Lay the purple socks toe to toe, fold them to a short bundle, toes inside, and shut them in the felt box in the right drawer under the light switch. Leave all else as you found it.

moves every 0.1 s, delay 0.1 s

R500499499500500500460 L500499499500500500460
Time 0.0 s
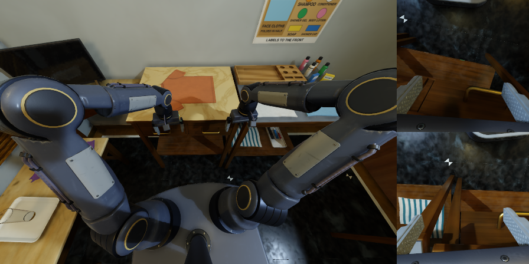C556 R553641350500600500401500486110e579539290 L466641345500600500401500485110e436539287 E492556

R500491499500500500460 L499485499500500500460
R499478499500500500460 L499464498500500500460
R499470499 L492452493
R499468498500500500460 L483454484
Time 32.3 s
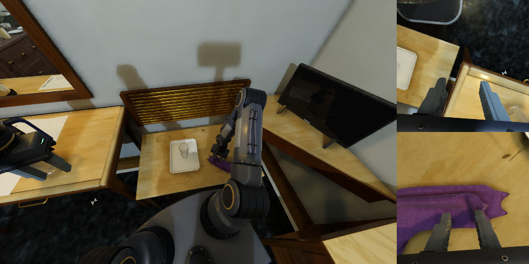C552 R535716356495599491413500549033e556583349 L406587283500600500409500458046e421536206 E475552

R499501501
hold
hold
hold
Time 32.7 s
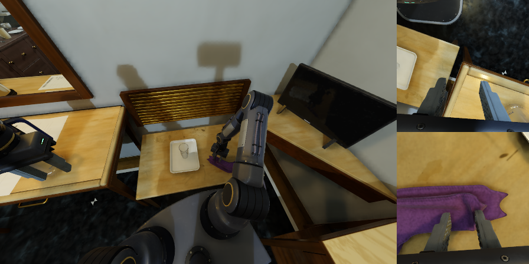C552 R535717357493599488413500549033e558584349 L406587283500600500409500458046e421536206 E475552

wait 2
R496495502500499500500
R491491504500497500500
R490496505501496500500
R492505504501497500500
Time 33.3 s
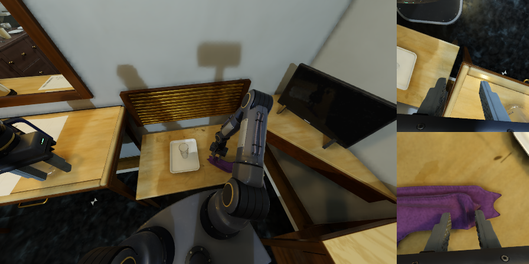C552 R532715358494599488411500546033e556583349 L406587283500600500409500458046e421536206 E475552

R496512502500498500500
R499513500
R501508499
R500503500
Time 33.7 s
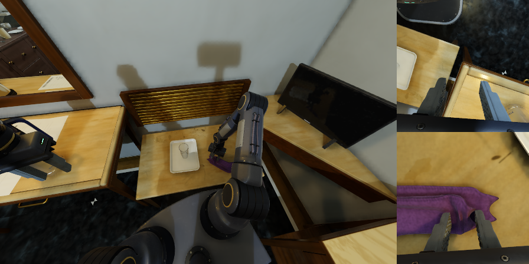C552 R531720359494599488410500544033e555587351 L406587283500600500409500458046e421536206 E475552

R500500500
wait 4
R501499499
hold
hold
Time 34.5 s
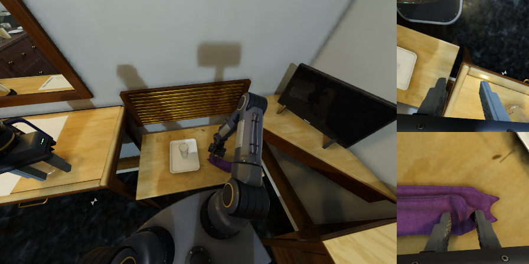C552 R531720359494599488410500544033e555587351 L406587283500600500409500458046e421536206 E475552

hold
R500499499500500500468
hold
hold
R500500500
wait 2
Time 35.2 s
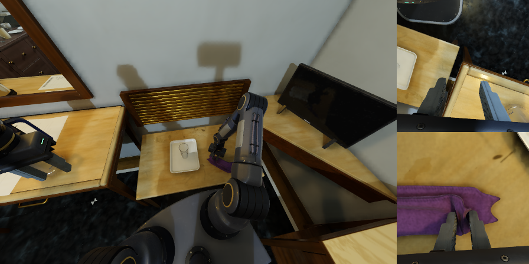C552 R531720359494599488410500544005e555588351 L406587283500600500409500458046e421536206 E475552

hold
hold
R500494499
R501484499
R500477498500501500500
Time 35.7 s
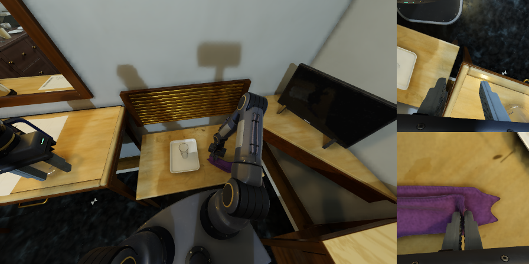C552 R531718358494599488410500545004e555585350 L406587283500600500409500458046e421536206 E475552

R498475497500503500500
R495476497500505500500
R492477497500506500500
R492482498500505500500
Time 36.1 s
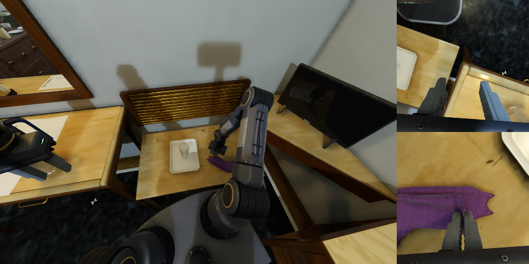C552 R530708358493599488413500549004e555576346 L406587283500600500409500458046e421536206 E475552

R496491498
hold
hold
hold
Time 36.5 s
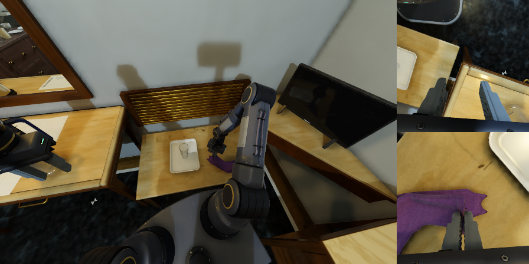C552 R528705357493599488415500552004e554574345 L406587283500600500409500458046e421536206 E475552

R500499500500501500500
R499505500
R497515501500500500500e499516508
R496521502e497521510
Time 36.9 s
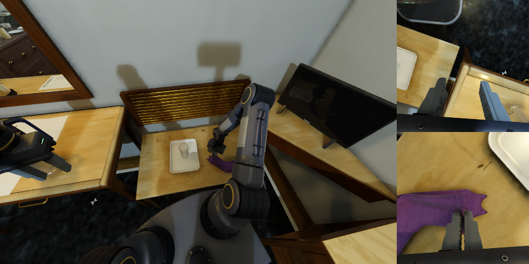C552 R528708358493599488415500552004e554577347 L406587283500600500409500458046e421536206 E475552

R496522502
R495521501
R495520501
R497515501
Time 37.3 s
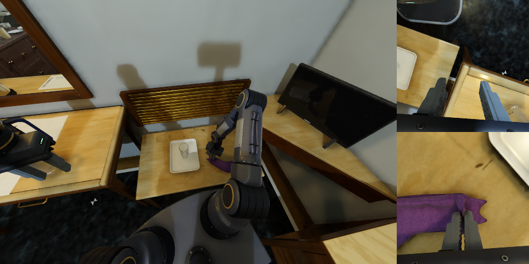C552 R526717358493599488415500552004e551585351 L406587283500600500409500458046e421536206 E475552

R499506500
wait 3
R500499500500500500538
hold
hold
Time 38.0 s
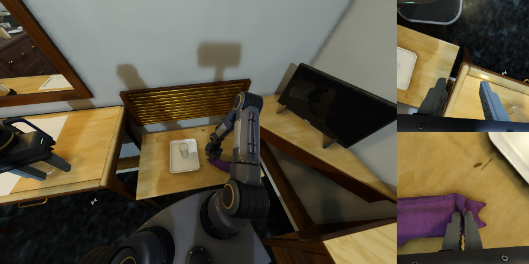C552 R525719359493599488415500552004e550586351 L406587283500600500409500458046e421536206 E475552

hold
hold
hold
hold
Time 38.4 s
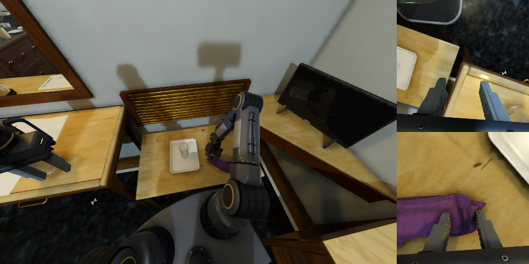C552 R525719359493599488415500552042e550586351 L406587283500600500409500458046e421536206 E475552

hold
R499497500
R498491501
R498485502
R499483502
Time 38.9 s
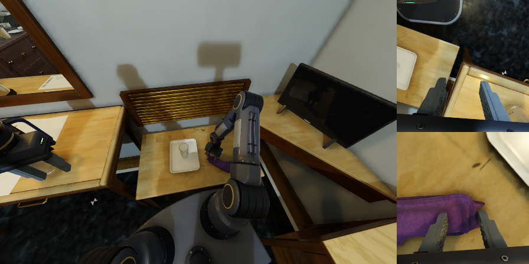C552 R525716359493599488415500552042e550584350 L406587283500600500409500458046e421536206 E475552

R500486501
R500493500
hold
hold
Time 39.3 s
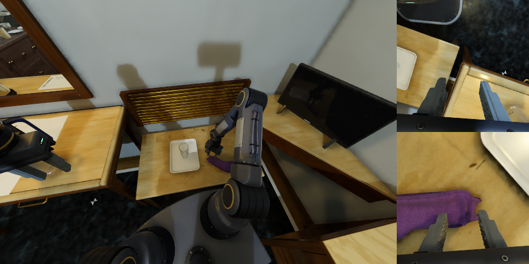C552 R525712360493599488415500552042e551581349 L406587283500600500409500458046e421536206 E475552

R499509500506500497500
R498518501511500494500
R497517501509499495500
R499513500505500497500
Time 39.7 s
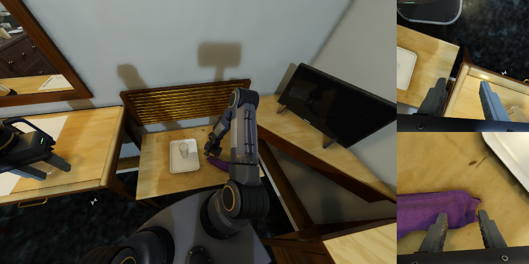C552 R524717360498600497415500552042e537582351 L406587283500600500409500458046e421536206 E475552

R501512500
R500511500
R500506499
R500502499
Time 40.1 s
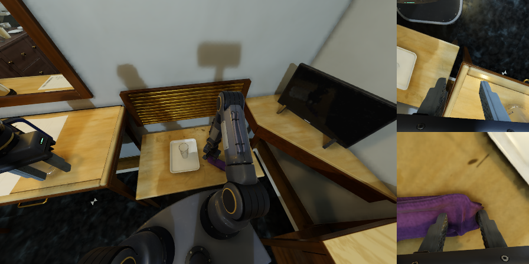C552 R524722360500600500415500552042e532586352 L406587283500600500409500458046e421536206 E475552

hold
hold
hold
R500501499500500500490
R500501499500500500490
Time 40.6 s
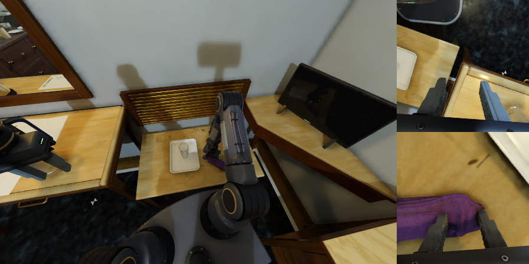C552 R524722360500600500415500552042e532586352 L406587283500600500409500458046e421536207 E475552

R500501499500500501490
R500501499500500501490
R500501500500500501490
R499501500500499501490
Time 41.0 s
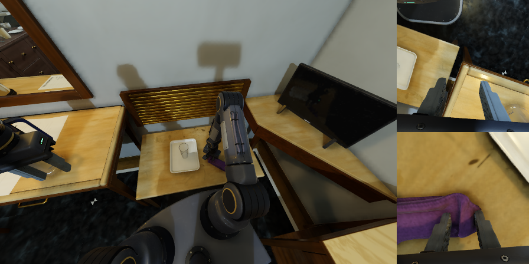C552 R524722360500600500415500552024e533586352 L406587283500600500409500458046e421536207 E475552

R499501500501499500490
R500501499501500500490
R500501499500500501493
R500501499500500501494
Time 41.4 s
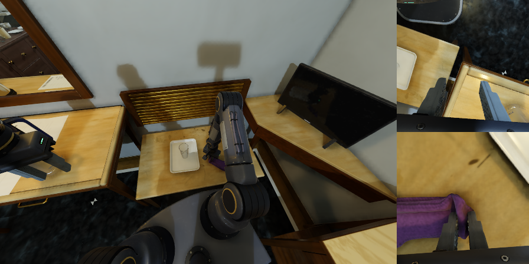C552 R524722360500600500415500552006e532586352 L406587283500600500409500458046e421536207 E475552

hold
hold
hold
R500501499500500500490
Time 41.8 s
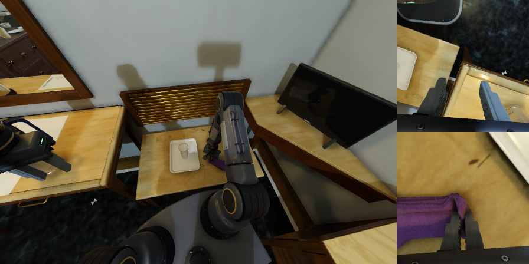C552 R524722360500600500415500552006e532586352 L406587283500600500409500458046e421536207 E475552

hold
hold
R500499499
R503489497
R507477494
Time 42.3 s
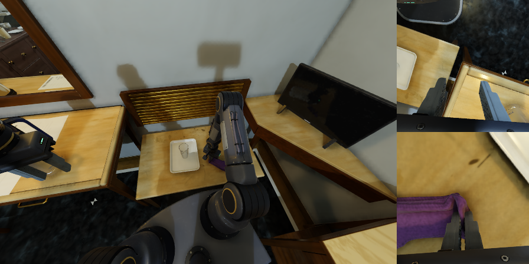C552 R524721360500600500415500552005e532584351 L406587283500600500409500458046e421536206 E475552

R512472492500497501500
R516473490499494500500
R520477487499492500500
R523482486500490500500
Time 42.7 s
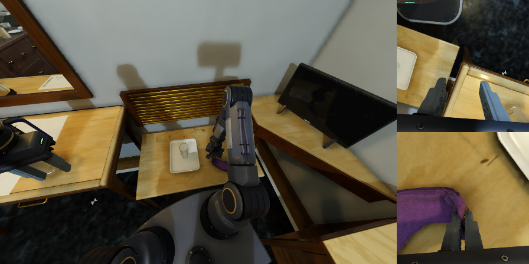C552 R530710357500600500412500547005e540573347 L406587283500600500409500458046e421536206 E475552

R527489487500488500500
R529497488500487500500
R528506490500488500500
R528512492500488500500
